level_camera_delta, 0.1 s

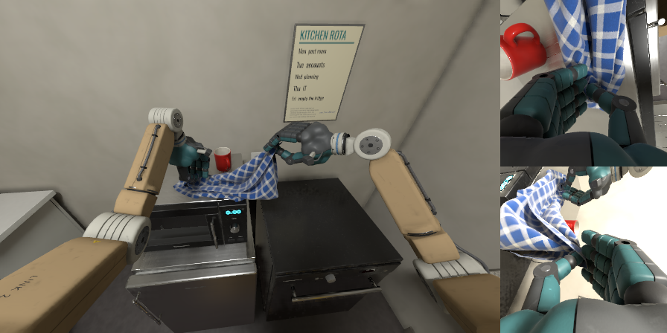R 93 284 517, -77 32 55, -25 -95 19, 0, tips 0 -13 181, 43 7 184, 14 7 184, -14 7 184, -43 7 184. L -231 445 566, 7 96 26, -25 27 -93, 0, tips 0 17 181, 43 -3 183, 14 -3 183, -14 -3 183, -43 -3 183. Head -6 36. Camera 803, 0 59 81, 100 0 0

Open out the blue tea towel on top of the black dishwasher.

R501500500t500523489i500490495m500490495r500490495l500490495 L504521500496495501501t500476488i500508497m500508497r500508497l500508497
